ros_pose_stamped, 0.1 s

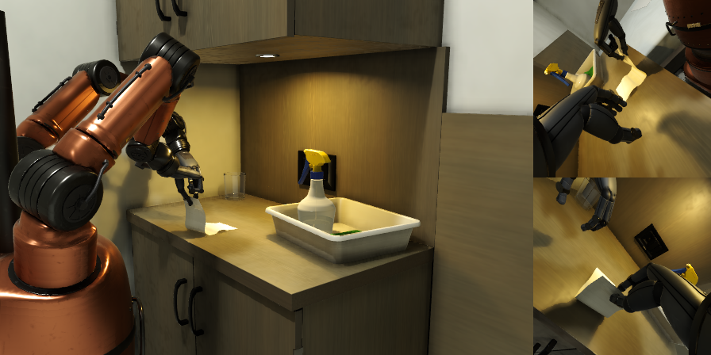R 442 126 91, 19 0 -98, 98 0 19, 0, tips 13 32 104, 14 44 105, 5 37 58, -8 35 51. L 505 280 92, 0 0 -100, -8 100 0, 44, tips 12 -11 105, 18 -68 105, 4 -68 105, -10 -68 102. Camera -165 -1016 381, 59 79 -17, 80 -60 -1
right_pose: {position: {x: 0.4415, y: 0.1260, z: 0.0906}, orientation: {x: 0.703, y: 0.705, z: 0.065, w: 0.067}}
right_gripper: {position: 0.0000}
right_thumb: {thumb_x: 0.0131, thumb_y: 0.0324, thumb_z: 0.1039}
right_index: {index_x: 0.0139, index_y: 0.0444, index_z: 0.1045}
right_middle: {middle_x: 0.0052, middle_y: 0.0367, middle_z: 0.0575}
right_ring: {ring_x: -0.0082, ring_y: 0.0349, ring_z: 0.0508}
left_pose: {position: {x: 0.5052, y: 0.2804, z: 0.0920}, orientation: {x: 0.042, y: -0.999, z: 0.000, w: 0.001}}
left_gripper: {position: 0.0440}
left_thumb: {thumb_x: 0.0124, thumb_y: -0.0110, thumb_z: 0.1049}
left_index: {index_x: 0.0176, index_y: -0.0677, index_z: 0.1053}
left_middle: {middle_x: 0.0035, middle_y: -0.0677, middle_z: 0.1051}
left_ring: {ring_x: -0.0104, ring_y: -0.0681, ring_z: 0.1022}

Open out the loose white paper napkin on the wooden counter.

right_pose: {position: {x: 0.4109, y: 0.1266, z: 0.0671}, orientation: {x: 0.697, y: 0.696, z: 0.120, w: 0.122}}
right_thumb: {thumb_x: 0.0133, thumb_y: 0.0342, thumb_z: 0.1028}
right_index: {index_x: 0.0143, index_y: 0.0423, index_z: 0.1038}
right_middle: {middle_x: 0.0052, middle_y: 0.0366, middle_z: 0.0576}
right_ring: {ring_x: -0.0082, ring_y: 0.0344, ring_z: 0.0511}
left_pose: {position: {x: 0.5057, y: 0.2802, z: 0.0919}, orientation: {x: 0.042, y: -0.999, z: 0.000, w: 0.001}}
left_gripper: {position: 0.0442}
left_thumb: {thumb_x: 0.0126, thumb_y: -0.0105, thumb_z: 0.1048}
left_index: {index_x: 0.0176, index_y: -0.0678, index_z: 0.1053}
left_middle: {middle_x: 0.0035, middle_y: -0.0670, middle_z: 0.1053}
left_ring: {ring_x: -0.0104, ring_y: -0.0680, ring_z: 0.1022}
